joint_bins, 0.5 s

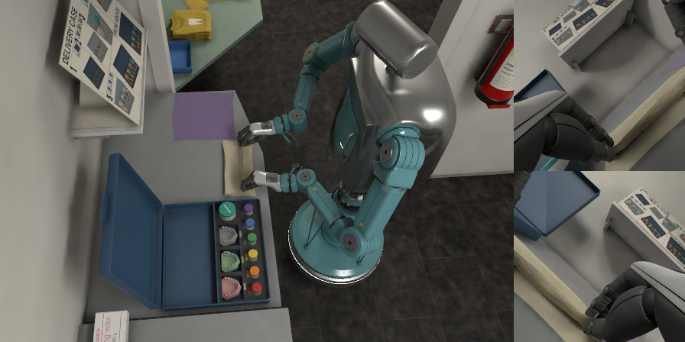R joints 29 33 -77 107 -48 -65 93, 464 -94 28, 64 6 -77, 76 8 64, 0, tips 15 36 125, 21 51 125, 4 51 126. L joints 20 32 -67 108 -51 -59 88, 460 96 28, 64 -6 -77, -77 8 -64, 0, tips 15 -39 126, 22 -51 126, 4 -50 125. Torso joints 379. Base. Camera 523 939 1454, -6 -54 -84, -100 6 4

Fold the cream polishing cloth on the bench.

128 129 129 131 129 127 126 69 128 118 129 128 140 129 128 139 128 128 129 128 131 129 127 126 69 128 142 128 128 117 128 128 119 128 128 128 128 128
